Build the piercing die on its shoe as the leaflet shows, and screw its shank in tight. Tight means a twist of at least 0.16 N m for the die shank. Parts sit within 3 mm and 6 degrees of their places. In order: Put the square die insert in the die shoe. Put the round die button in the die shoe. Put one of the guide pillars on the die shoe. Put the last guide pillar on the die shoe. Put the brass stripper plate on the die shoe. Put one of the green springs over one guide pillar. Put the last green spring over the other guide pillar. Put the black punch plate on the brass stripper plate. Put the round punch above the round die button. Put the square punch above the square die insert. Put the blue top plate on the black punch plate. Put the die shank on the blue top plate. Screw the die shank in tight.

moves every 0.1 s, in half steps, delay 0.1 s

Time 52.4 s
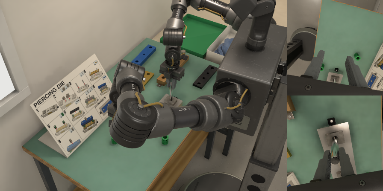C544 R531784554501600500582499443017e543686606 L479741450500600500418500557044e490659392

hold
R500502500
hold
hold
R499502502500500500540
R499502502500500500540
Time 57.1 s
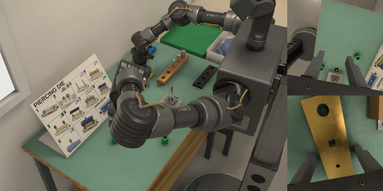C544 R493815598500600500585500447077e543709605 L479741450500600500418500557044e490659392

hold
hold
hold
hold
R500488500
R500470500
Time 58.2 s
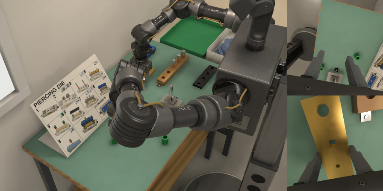C544 R495798590500600500584500446056e544697609 L479741451500600500418500557044e490659392

R533420416500502500500e499444493
R536426410e495450484
R535432403e488454474
R535434399498502499500e487460469
R536438397e483460462
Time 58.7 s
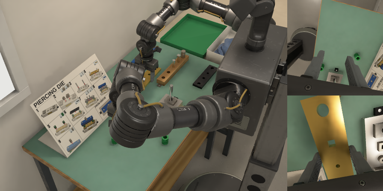C544 R502782569500600500584500445056e543686606 L479741451500600500418500557044e490659392

R540446397500502500500e480468459
R546452398500502500500e480472454
R553464401e480478454
R560474407e480484454
R554482422500500500500e482482455
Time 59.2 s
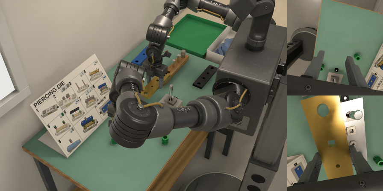C544 R513773546500600500583500444056e539680596 L479741450500600500418500557044e490659392

R545492442e487480458
R529504465500502500500e492484467
R513516482e492498480
R503518495e495508493
R500510500e497508496
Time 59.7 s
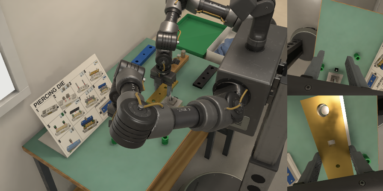C544 R519776537500600500582500443056e536679589 L479741450500600500418500557044e490659392

hold
hold
hold
hold
hold
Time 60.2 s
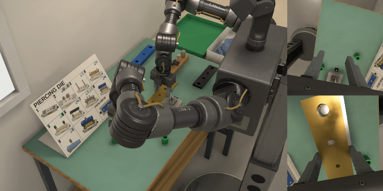C544 R519776537500600500582500443056e536680589 L479741450500600500418500557044e490659392

R502498501498500499500
R504500502
R504506500
R504508500
R503510499
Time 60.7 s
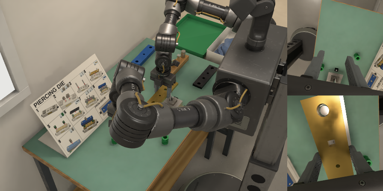C544 R519778538500600500582499443056e536682590 L479742450500600500418500557044e490659392

R500508500e496504494
Re496500494
hold
R503494499500500500500
hold
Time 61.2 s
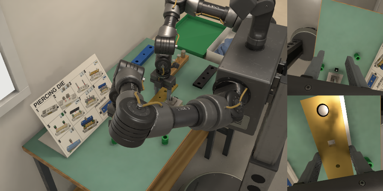C544 R519780537500600500582500443056e535683589 L479742450500600500418500557044e490659392

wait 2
R500508500
R499524502
R499542502
R499552502
R502558501e494542490
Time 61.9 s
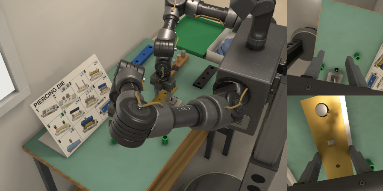C544 R519787538501600500582499443056e534689589 L479741450500600500418500557044e490659392

R502556501
R501552498
R501546498
R501536498
R500522500
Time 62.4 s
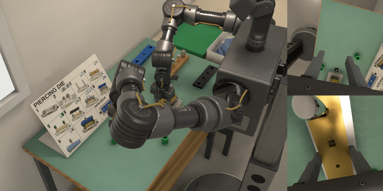C544 R519801538501600500582499443056e533700587 L479741450500600500418500557044e491659392

hold
R500496500
R500496500
hold
hold
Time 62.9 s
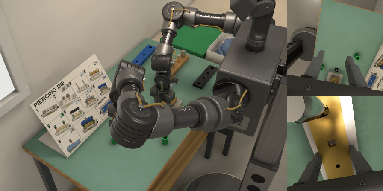C544 R519803538500600500582500443056e533701587 L479742450500600500418500557044e490659392

R500502500500500500514 L502500501500500500505
hold
L500500500
hold
hold
hold
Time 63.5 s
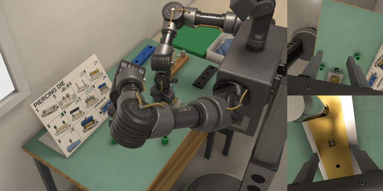C544 R519804537500600500582499443070e533701587 L479742450500600500418500557049e490660392

R502488501 L498506508
R504468502 L492520521
R510444512500486500500 L483542538
R523424525500464500500e513426527 L472566556
R537410538500442500500 L468582573
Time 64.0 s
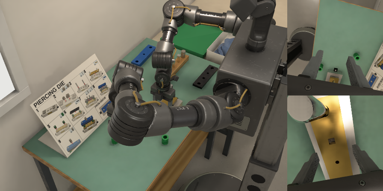C544 R520797539500600500585500447070e534694590 L477747455500600500418500557049e485661399

R545402545500430500500 L468590582
R548406548500424500500 L469590585
R546412552501422498500 L471588581e457546595
R541420556501420498500 L471588581e464548596
R540426563501420498500 L470590583e468554596
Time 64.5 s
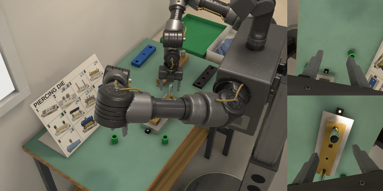C544 R530775549500600500600500503070e544673602 L470768474501600499418501557049e473672422

R539436571500422500500 L471590581e473560594
R537444579500424500500 L471592577
R536448585501422498500e583456570 L472596569
R534452584501422498500e587462568 L477594564
R532454583501422498500e590468565 L484584550
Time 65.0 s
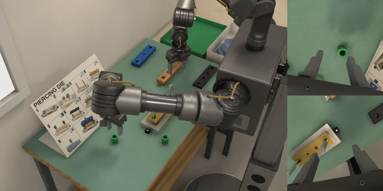C544 R539761567500600500578500562070e563661618 L463790492501600499418501557049e469687444

R531456580500422500500e592476562 L490566529
R532460579500422500500e591482554 L495540511
R534464575500420500500 L499520502
R535468573501420498500
R536470571501422498500
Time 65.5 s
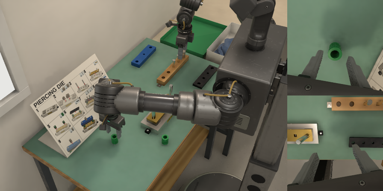C544 R547751586499600500525501597070e585658631 L461802497500600500418500557049e468695449

R537472570501422498500
R538474568500422500500
R537478565500422500500e581504525
R538480563500422500500e575500520 L500498500
R536480563502422501500e572490509
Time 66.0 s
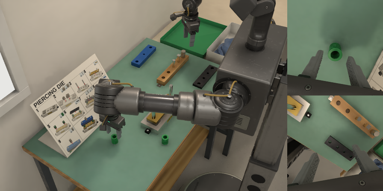C544 R556745602500600499462501592070e605659639 L462802497500600500418500557049e468695449

R533480559502426501500e568492507
R530484553502434501500e557500506
R522486540501450498500e541506507
R514492525501470498500e522504504
R505498512
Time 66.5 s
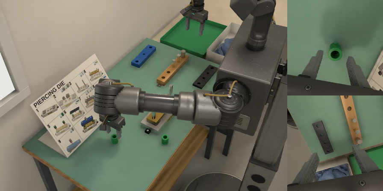C544 R563741614500600500421500561070e617659640 L462802497500600500418500557049e468694449

hold
R500500500
hold
L500502500
L502518501e497522496
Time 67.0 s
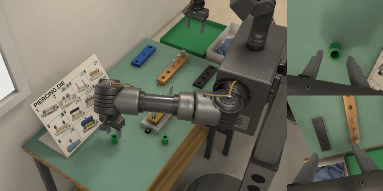C544 R563741615500600500419500559070e617659640 L461802497500600500418500557049e468694449

L502536501e499544497
L500546500
L498540499
L500526500
hold
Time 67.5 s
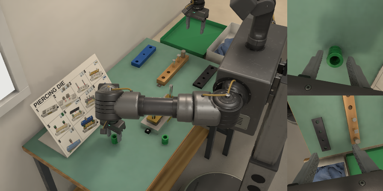C544 R563741615500600500419500559070e617659640 L461810497500600500418500557049e469703449

hold
hold
hold
hold
L500500500500500500471
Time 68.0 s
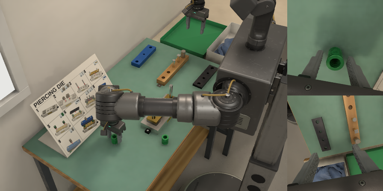C544 R563741615500600500419500559070e617659640 L461810497500600500418500557049e469703449

hold
hold
hold
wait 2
L501498498
L503482499
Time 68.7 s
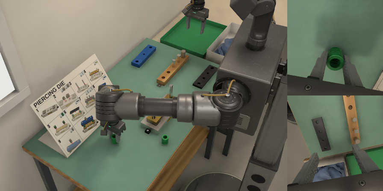C544 R563741615500600500419500559070e617659640 L462810497500600500418500557031e469703449

L510462503
L530440512
L552428521
L570420535
L578422541e506444532
